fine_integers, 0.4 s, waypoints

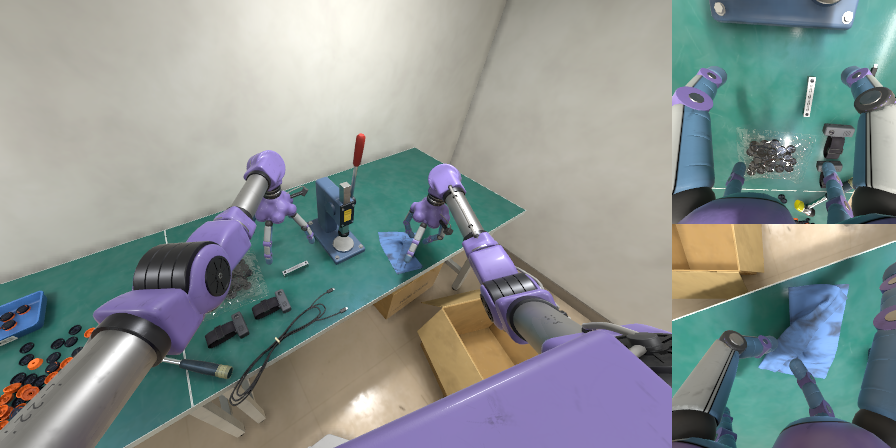R 623 -543 79, 3 6 -100, 77 64 6, 32, tips 0 -26 179, 146 0 158, 0 26 179, -146 0 158. L 736 -40 148, 0 0 -100, -49 -87 0, 195, tips 0 110 179, 110 0 179, 0 -110 179, -110 0 179. Camera 98 -27 784, 68 -23 -69, -32 -95 0
62256,-54314,7869,13324,28359,1058,3212,0,-2607,17878,14567,-29,15759,-12,2565,17883,-14600,-1,15758,73576,-4019,14766,30374,-8014,-4,19540,0,10978,17881,10987,0,17877,2,-10987,17877,-10986,-2,17877

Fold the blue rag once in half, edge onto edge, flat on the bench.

57883,-50752,7244,6182,31568,553,3200,0,-2672,17933,14645,-34,15787,-12,2622,17884,-14611,-1,15749,73593,-4008,14765,30377,-8012,-4,19540,0,10979,17881,10987,0,17877,2,-10987,17877,-10987,-2,17877
